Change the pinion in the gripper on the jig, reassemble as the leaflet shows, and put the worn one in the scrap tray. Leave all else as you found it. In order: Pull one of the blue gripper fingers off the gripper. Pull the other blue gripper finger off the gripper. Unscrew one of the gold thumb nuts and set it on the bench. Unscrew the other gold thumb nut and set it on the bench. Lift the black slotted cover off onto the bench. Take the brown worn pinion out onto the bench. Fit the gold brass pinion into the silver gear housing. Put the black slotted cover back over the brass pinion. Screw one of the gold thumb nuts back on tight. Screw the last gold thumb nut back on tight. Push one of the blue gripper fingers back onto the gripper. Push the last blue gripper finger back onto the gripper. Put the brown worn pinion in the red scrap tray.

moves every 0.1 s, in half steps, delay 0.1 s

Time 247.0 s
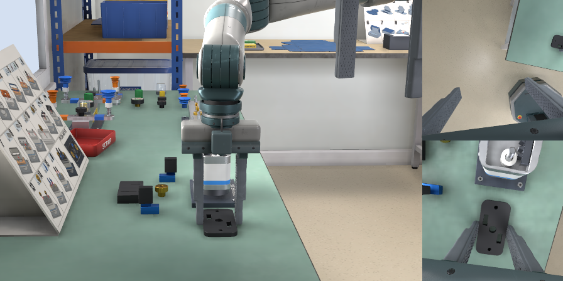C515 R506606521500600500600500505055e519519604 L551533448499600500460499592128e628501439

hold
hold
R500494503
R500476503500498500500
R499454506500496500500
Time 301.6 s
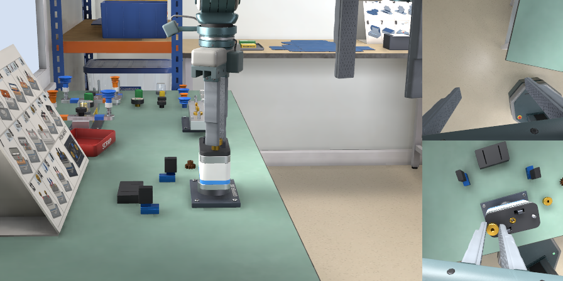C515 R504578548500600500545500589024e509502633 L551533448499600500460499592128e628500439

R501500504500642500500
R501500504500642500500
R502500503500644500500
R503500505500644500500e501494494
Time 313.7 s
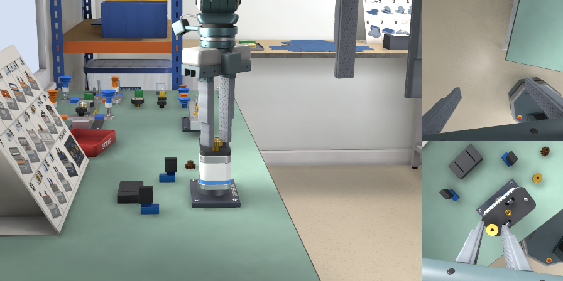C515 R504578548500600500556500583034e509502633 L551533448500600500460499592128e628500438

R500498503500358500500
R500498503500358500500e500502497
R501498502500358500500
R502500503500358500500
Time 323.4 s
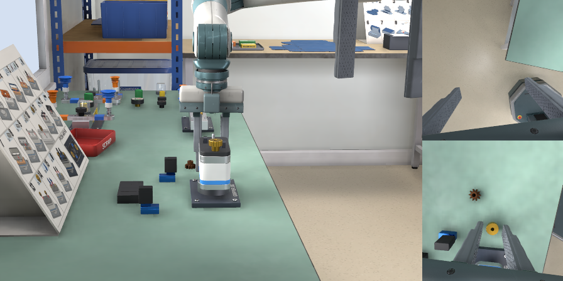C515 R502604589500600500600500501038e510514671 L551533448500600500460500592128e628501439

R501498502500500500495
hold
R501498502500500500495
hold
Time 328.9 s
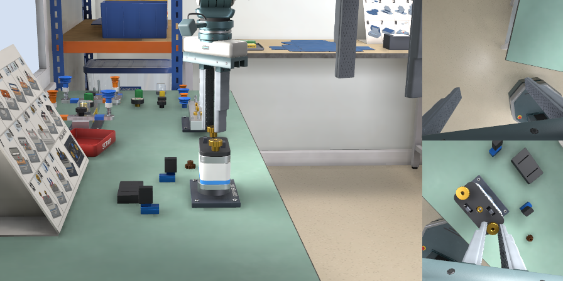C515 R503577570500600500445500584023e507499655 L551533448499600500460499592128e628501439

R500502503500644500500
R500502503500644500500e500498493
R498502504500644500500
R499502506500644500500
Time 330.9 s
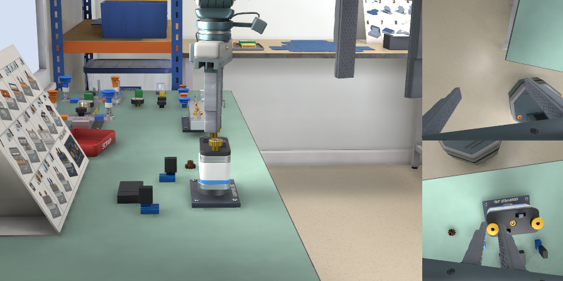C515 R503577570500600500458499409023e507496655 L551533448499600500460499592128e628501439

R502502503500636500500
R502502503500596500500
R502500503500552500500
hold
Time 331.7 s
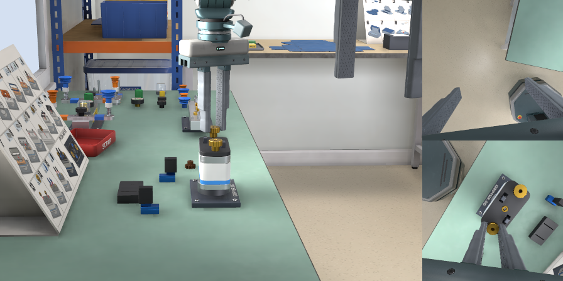C515 R503577570500600500412500452023e507496654 L551533448500600500460499592128e628501439

R504502502500502500511
R501500502
hold
R500496503500474500500
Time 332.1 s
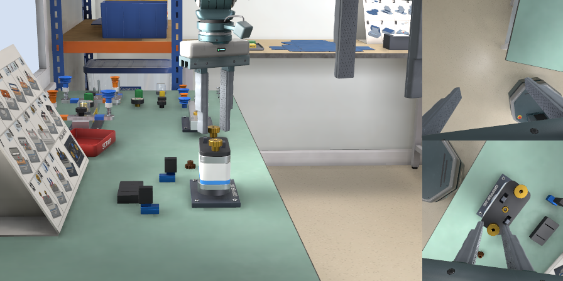C515 R503578570500600500412500453037e507497654 L551533448500600500460499592128e628501439

R501496502500430500507e500498500
R501498502500390500500
R501498502500370500500
R501500502500362500500
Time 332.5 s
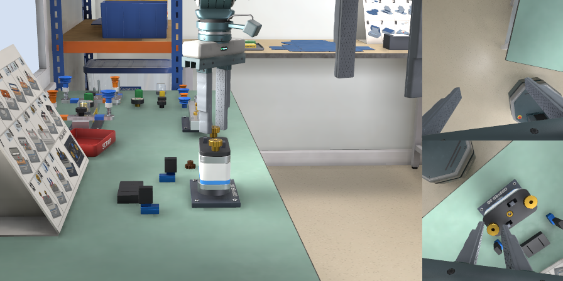C515 R503578570500600500447500415034e507496654 L551533448499600500460499592128e628501439

R501498502500358500500
R501498502499358498500e500502500
R501498502499358498500
R501498502500358500500
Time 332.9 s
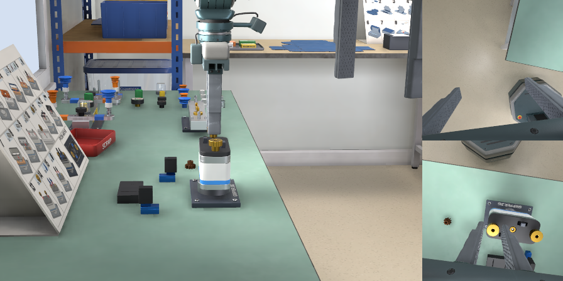C515 R503578570500600500526500403034e507497654 L551533448500600500460499592128e628501439

R501498502498356501500
R501498502500356500500
R502498503500358500500
R502498503500358500500e500502500
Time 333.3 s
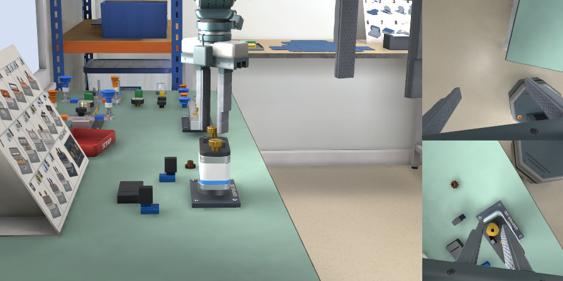C515 R503578570500600500589500454034e507498654 L551533448500600500460499592128e628501439

R502498503500358500500
R501498502500358500500
R501498502500358500500
R501498502500358500500
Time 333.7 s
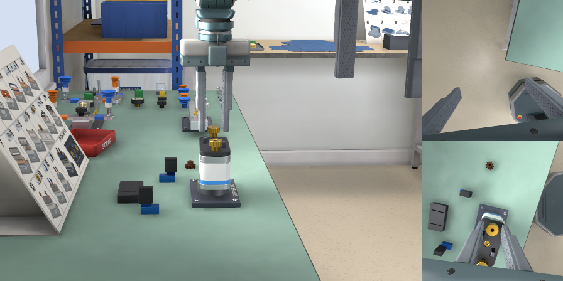C515 R503578570500600500594500534034e507498655 L551533448500600500460499592128e628501439

R502498503500356500500e500502500
R502498503500356500500
R501498502500358500500
R501498502500358500500
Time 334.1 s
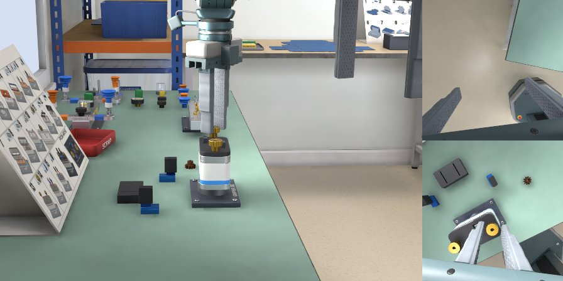C515 R503577570500600500547500588034e507499655 L551533448500600500460499592128e628501439

R500498503500358500500
R500498503500358500500e499504496
R500498503500358500500
R501498502500356500500
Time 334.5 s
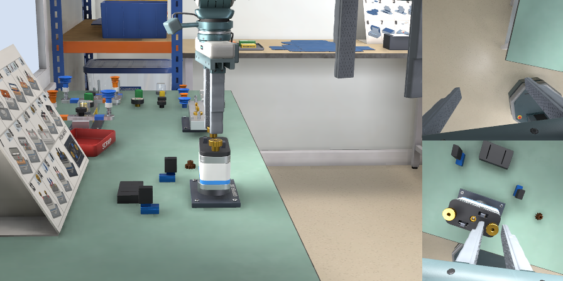C515 R503577570500600500457500590034e507499655 L551533448499600500460499592128e628501439

R501500502501356502500
R501498502501382502500
R501498502500426500500
hold
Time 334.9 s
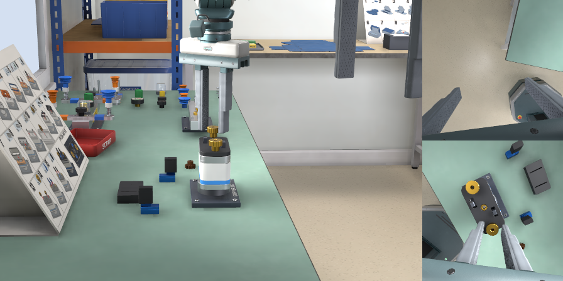C515 R503577570500600500409500542034e507500655 L551533448500600500460499592128e628501439

hold
hold
hold
R502498503500500500495
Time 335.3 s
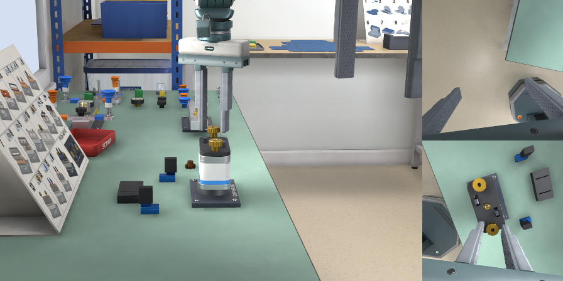C515 R503577570500600500407500538034e507500655 L551533448500600500460499592128e628501439

hold
R502498503500500500495
hold
R501498502498500501495
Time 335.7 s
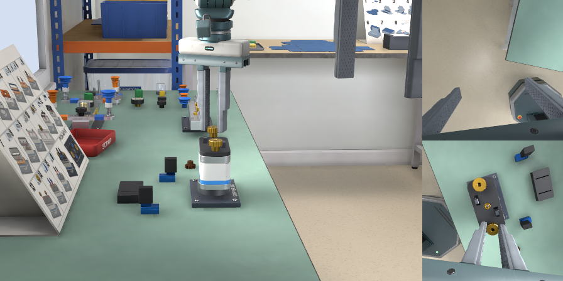C515 R503577570500600500407500538025e507500655 L551533448500600500460499592128e628501439

Re500492497
R501498502500508500495
R501498502500546500500
R501498502500590500500
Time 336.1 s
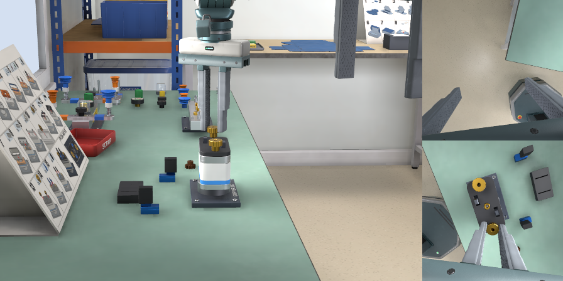C515 R503577570500600500410500544024e507499655 L551533448500600500460499592128e628501439

R501498502500624500500
R501498502500638500500
R501498502500642500500
R501498502500642500500
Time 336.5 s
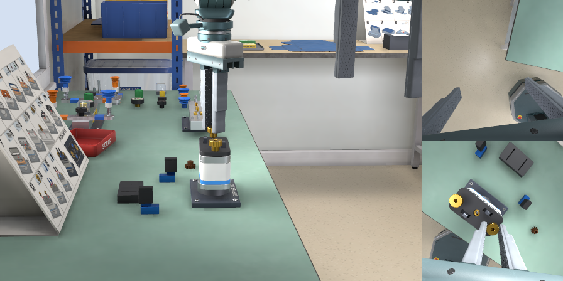C515 R503577570500600500455500589024e507499655 L551533448500600500460499592128e628501439

R501498502500642500500e500496493
R501498502500642500500
R501498502500642500500
R502498503500642500500
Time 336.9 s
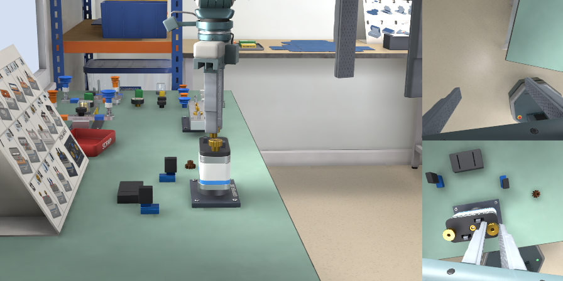C515 R503577570500600500535500594024e507499655 L551533448499600500460499592128e628501439

R502498503500644500500
R502498503500644500500e500496493
R502500503500644500500
R502500503500642500500
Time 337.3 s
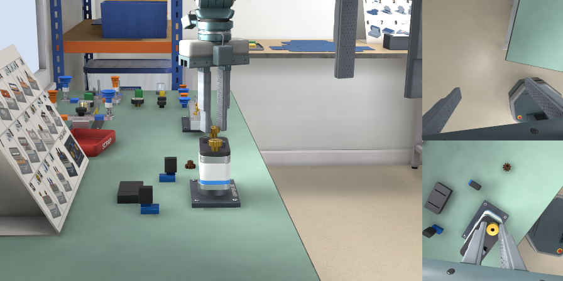C515 R503577570500600500596500527024e507498655 L551533448500600500460499592128e628501439

R502500503500642500500
R502500503500642500500
R502500503500642500500e500496497
R502500503500642500500
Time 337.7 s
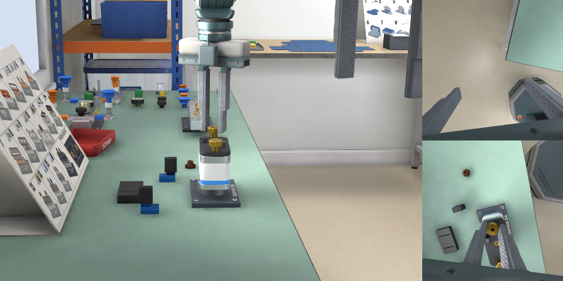C515 R503578570500600500585500447024e507498655 L551533448500600500460499592128e628501439

R504500502500642500500
R504500502500644500500
R504500502500644500500
R504500502499642498500e500498493
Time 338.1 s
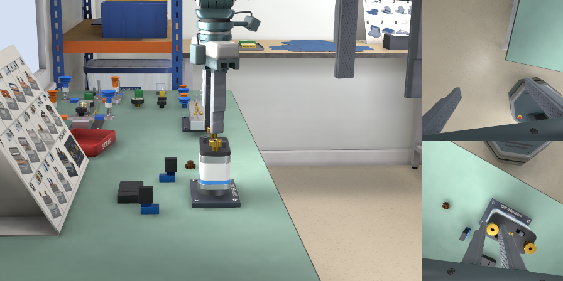C515 R503578570500600500518500402024e507497654 L551533448500600500460499592128e628501439

R504500502499642498500
R503500500499642498500
R503500500500642500500
R503500500500636500504
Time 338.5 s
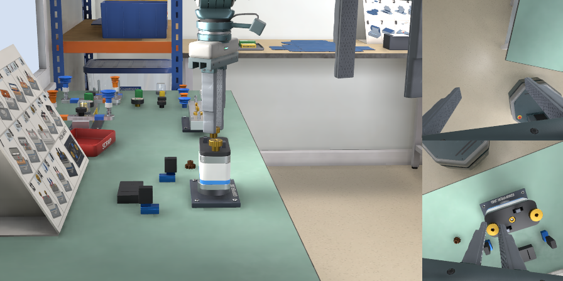C515 R503578570500600500448500414024e507497654 L551533448500600500460500592128e628501439

R503500500500598500500
hold
hold
hold
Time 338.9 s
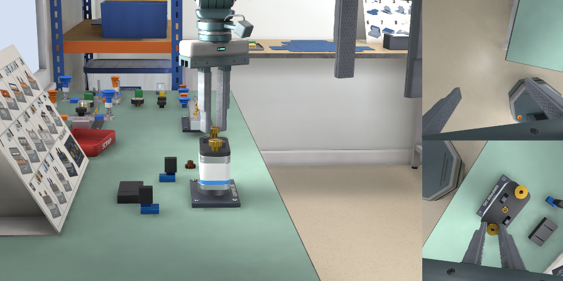C515 R503578570500600500412500452024e507496654 L551533448500600500460500592128e628501439

hold
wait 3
R503500500500500500515
R503500500500500500510
hold
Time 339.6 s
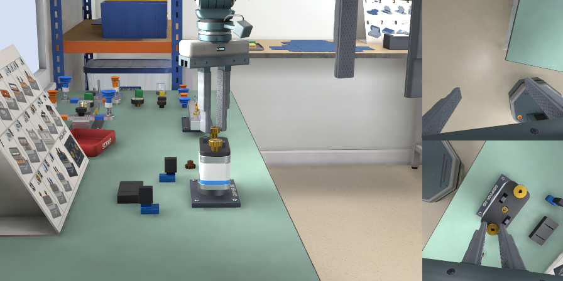C515 R503578570500600500412500453026e507496654 L551533448500600500460500592128e628501439

hold
R501498502500474500500
R501498502500430500500e500498500
R501498502500390500500
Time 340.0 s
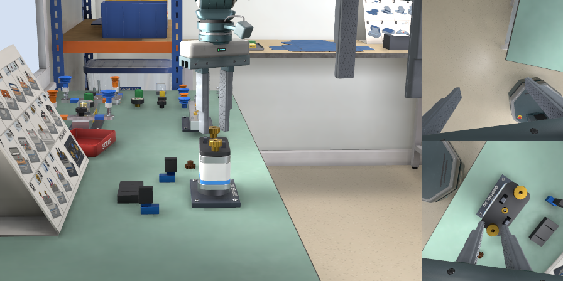C515 R503578570500600500416500446034e507497654 L551533448500600500460499592128e628501439

R501498502500368500500
R502498503500360500500
R501498504500358500500
R500498503499358498500e500502500
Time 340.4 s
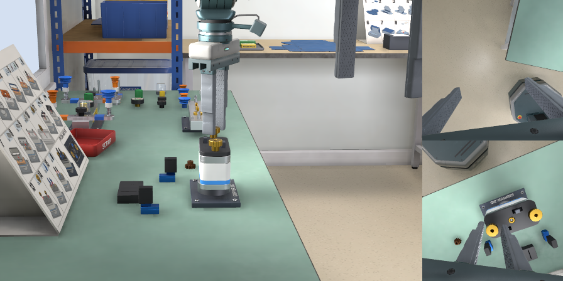C515 R503578570500600500465500406034e507497654 L551533448499600500460499592128e628501439

R501498502499358498500
R501498502500358500500
R501496502498358501500
R501498502498358501500
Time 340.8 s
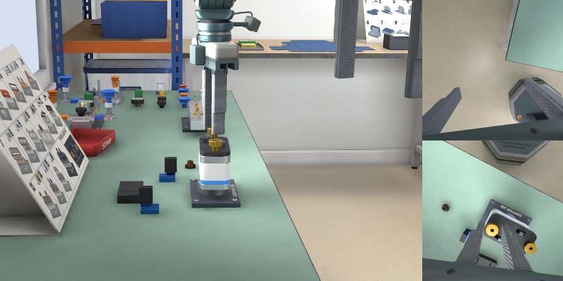C515 R503578570500600500554500416034e507497654 L551533448500600500460499592128e628501439

R500498503500358500500
R501498504500356500500e499506496
R502498503500356500500
R502498503500358500500
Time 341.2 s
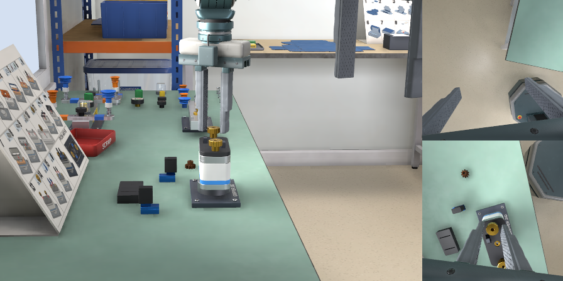C515 R503578570500600500596500473034e507498654 L551533448499600500460499592128e628501439

R502500503500358500500
R500498503500358500500e500502493
R500498503500358500500
R501496502500358500500
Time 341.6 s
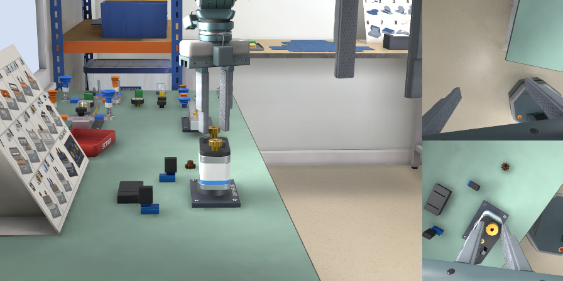C515 R503578570500600500585500553034e507499655 L551533448500600500460499592128e628501439

R501498502500358500500
R501498502500356500500
R500498503500356500500e500502493
R501498504500358500500
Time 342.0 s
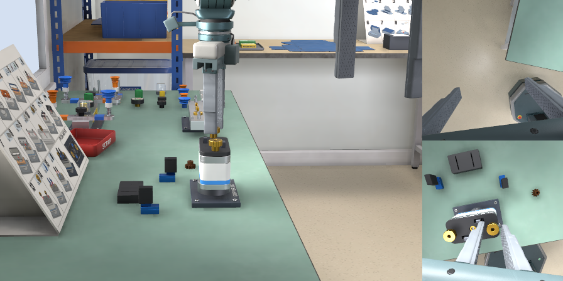C515 R503578570500600500518500598034e507499655 L551533448500600500460499592128e628501439

R501498504500358500500
R502498503500358500500
R502498503500358500500e500502493
R501498502500382500500
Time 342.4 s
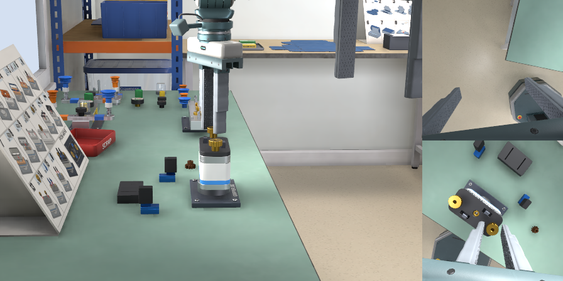C515 R503578570500600500432500573034e507500655 L551533448500600500460499592128e628501439

R501498502500426500500
hold
hold
hold
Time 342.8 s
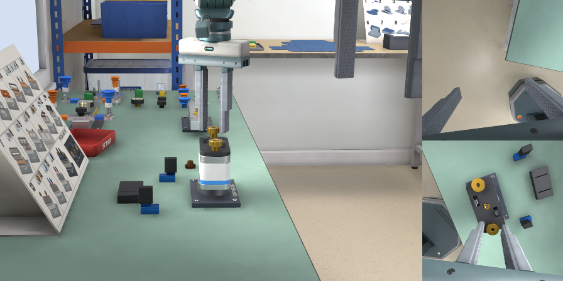C515 R503577570500600500408500538034e507499655 L551533448500600500460499592128e628501439

hold
R501498502498500501495
hold
R502498503500500500495
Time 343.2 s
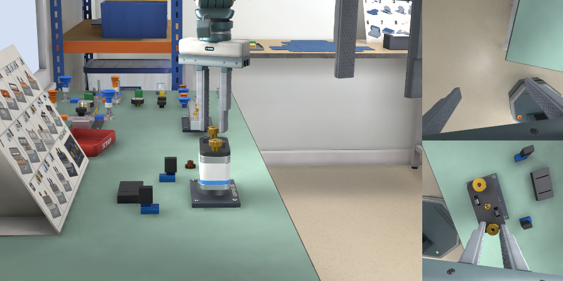C515 R503577570500600500407500538029e507499655 L551533448500600500460499592128e628501439

R501498504500500500500
R502498503500500500495
hold
R502498503500508500495
R502498503500546500500
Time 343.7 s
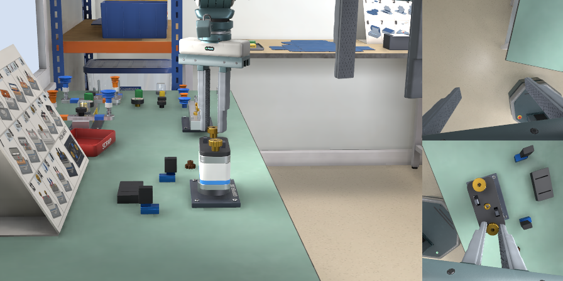C515 R503577570500600500408500538024e507499655 L551533448500600500460499592128e628501439

R502498503500590500500
R502498503500622500500
R501498504500636500500e500498493
R501498504500640500500
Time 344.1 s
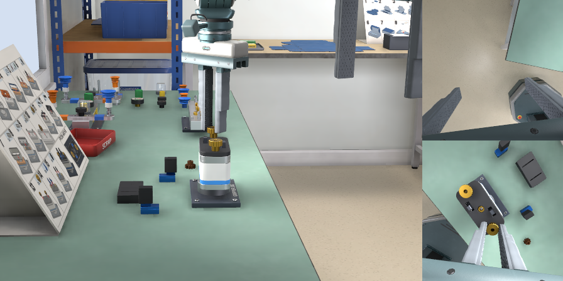C515 R503577570500600500438500578024e507500655 L551533448500600500460499592128e628501439

R501498504500642500500
R501498504500644500500
R501498504500644500500e500498493
R501498504500642500500
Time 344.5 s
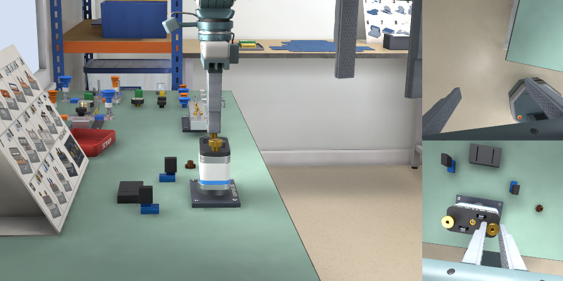C515 R503578570500600500515500599024e507499655 L551533448500600500460499592128e628501439

R501498504500642500500
R501498504500642500500
R501498504500644500500e500498493
R501498504500644500500
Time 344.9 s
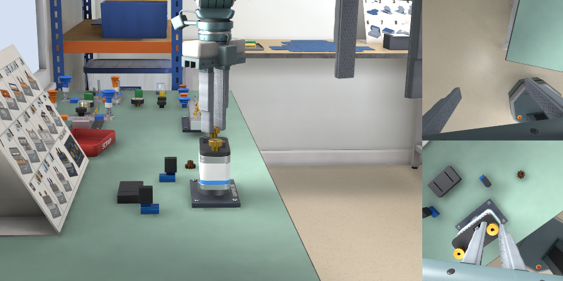C515 R503578570500600500577500564024e507499655 L551533448500600500460499592128e628501439

R501498504500644500500
R501498504500642500500
R501498504500642500500e500496500
R501498504500642500500
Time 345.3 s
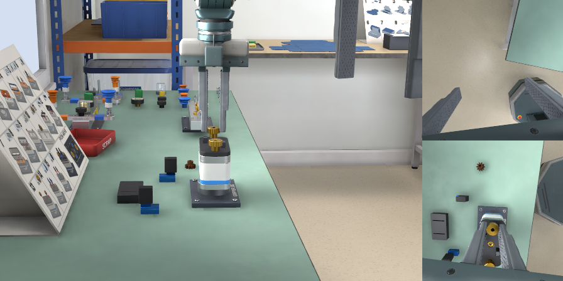C515 R503578570500600500599500486024e507498655 L551533448500600500460499592128e628501439

R502498503500644500500
R502498503500644500500
R502500503500644500500
R502500503500642500500e500496497
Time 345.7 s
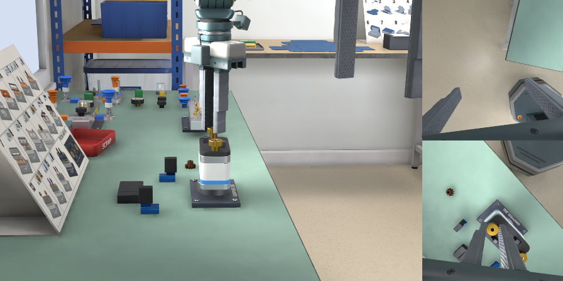C515 R503578570500600500556500417024e507498655 L551533448500600500460499592128e628501439

R501500504500642500500
R501500502500642500500
R501500502500642500500
R501500502500644500500
